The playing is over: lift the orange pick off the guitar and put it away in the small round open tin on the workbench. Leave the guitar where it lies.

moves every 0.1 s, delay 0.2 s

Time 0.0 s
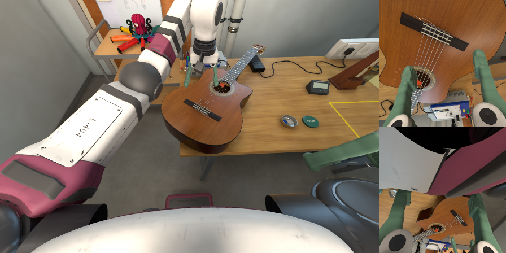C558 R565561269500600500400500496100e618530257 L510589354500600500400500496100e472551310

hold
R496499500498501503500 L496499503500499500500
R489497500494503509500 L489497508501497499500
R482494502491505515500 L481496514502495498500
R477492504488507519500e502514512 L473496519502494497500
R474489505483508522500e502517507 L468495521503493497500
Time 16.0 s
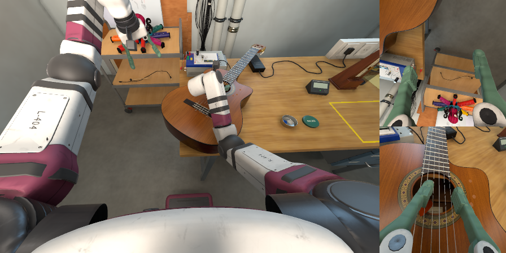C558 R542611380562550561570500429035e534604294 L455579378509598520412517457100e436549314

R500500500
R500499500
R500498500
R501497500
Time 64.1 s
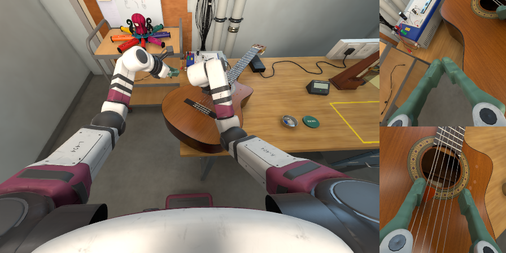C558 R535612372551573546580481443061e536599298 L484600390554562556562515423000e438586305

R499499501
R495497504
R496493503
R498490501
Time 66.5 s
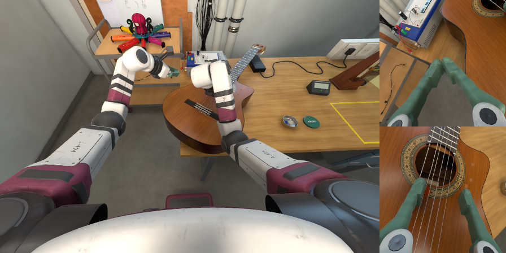C558 R538611369551573547580481443061e537601297 L484600389554562556562515423000e438586304

hold
L502499499
R502501499 L506501498
R500500500 L512502497
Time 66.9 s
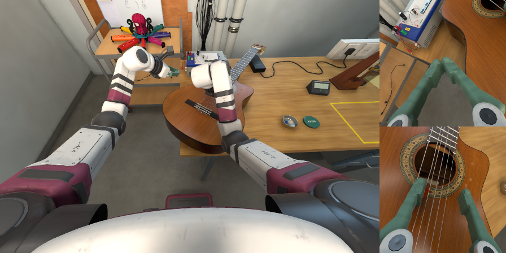C558 R538612369551573546580481443061e537601297 L484600390554562556562515423000e438586305

R499499501 L521506497
R498498502 L529510496
R498498502 L532513496
R498498501 L533515497
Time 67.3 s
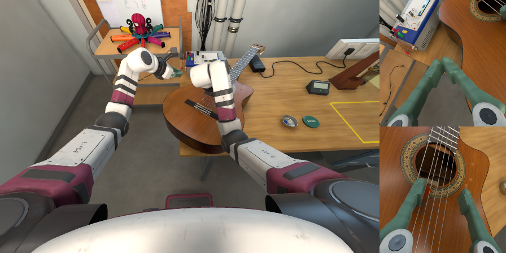C558 R537611370551573546580480443061e537601297 L489601389554562556562515423000e441587304

L528516498
L520516499
R498499501 L510515499
R496499502 L503512500
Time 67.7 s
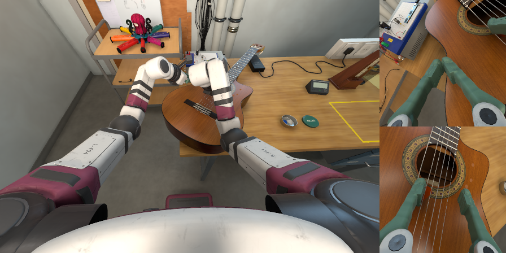C558 R536611370551573545580480443061e535600298 L503609388554563556562515423000e451590303

R495500503 L500509500
R493500505 L499507500
R492500506 L499505500
R492502506
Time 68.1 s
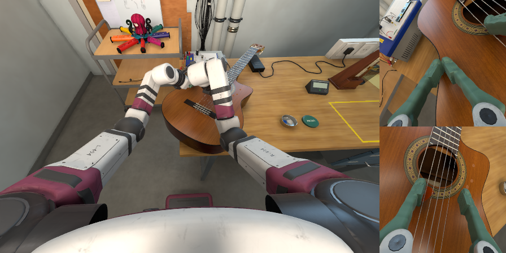C557 R535611371551573545580479443060e535599299 L505613388554563557562516423000e452591303

R494507504
R496509503
R497510503
hold
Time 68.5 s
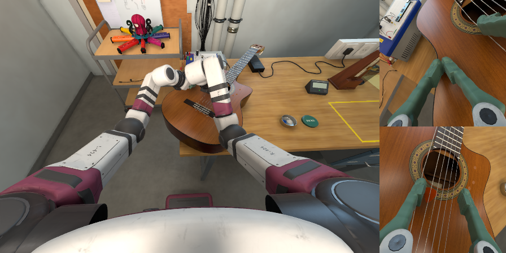C557 R533610374552572546579480442059e534597301 L505614388554562557562516424000e452591303

hold
R499507502 L498506504
R501504501
R503504500 L498507504
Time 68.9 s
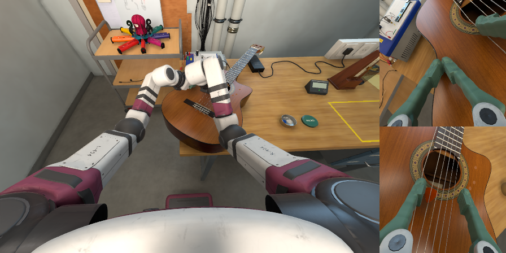C557 R533610374551572547579481442059e534598301 L505614388554562557562516424000e452591304

R504505499 L498508504
R506503498 L498509503
R506504498 L498510502
R505507499 L499511502
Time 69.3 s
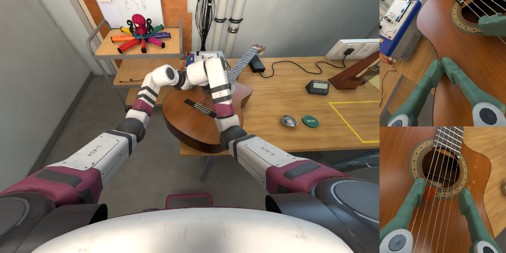C557 R535610373551573547580481443061e535598300 L506614388555561557562516423000e452591303

R504509500 L499512502499500501500
R502510501 L500512502
R501510502
R500509504
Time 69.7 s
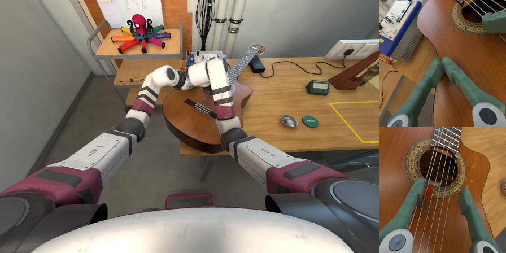C557 R536610372551572547580482443061e536600300 L506614389555561557562516423000e453591304

R498509505
R497509506
R498505507
R499503505
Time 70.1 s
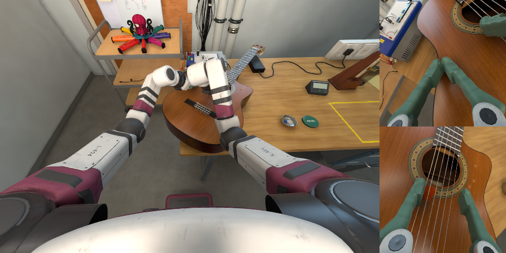C557 R534611373551573547580481443061e535599300 L506614388555561557562516423000e453591304

R499503505 L499512502
R499503504
L500512502
hold
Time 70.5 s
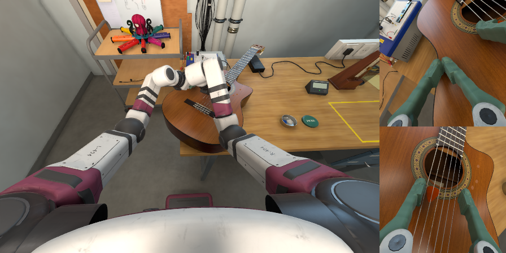C557 R533612374551573546580480443060e534598301 L506614389555561558562516423000e452591304

hold
R504503499
R508503495
R510503495
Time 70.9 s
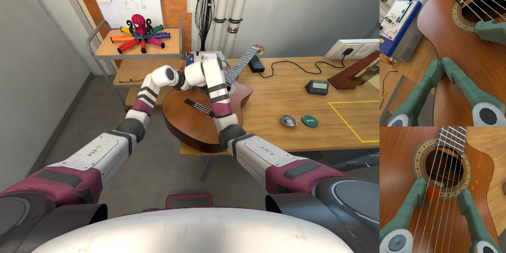C557 R533612374551573546580480443061e534597301 L506614388555561557562516423000e452591303

R509503497
R509503497
R509503498 L499512502
R508503499
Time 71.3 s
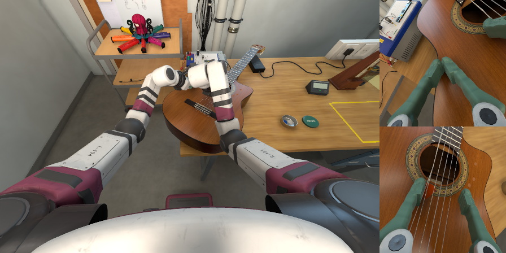C557 R536612371550573547580481443062e536601298 L506614388555561557562516423000e453591303

L500512502
R501502503
R495500507
R495496506
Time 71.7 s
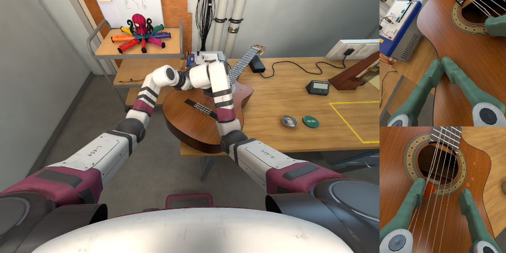C557 R536612371550573547580481443062e537601298 L506614388555561557562516423000e453591303

R498492504
R502491502
R504494500 L500512502
R505500500
